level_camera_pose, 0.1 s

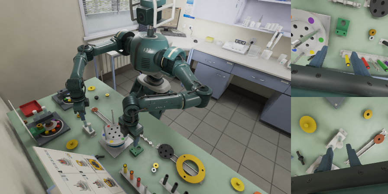R -307 621 562, 0 100 0, -23 0 97, 35. L -30 586 397, 0 100 -2, 72 -1 -69, 60. Base. Camera 739, 4 63 77, 100 -7 0
R423655391500600500477500597035 L492646349500600498572499431060 B500500500

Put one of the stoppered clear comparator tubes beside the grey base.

R423655390500600499477501597035 L497649353500600499572499431060
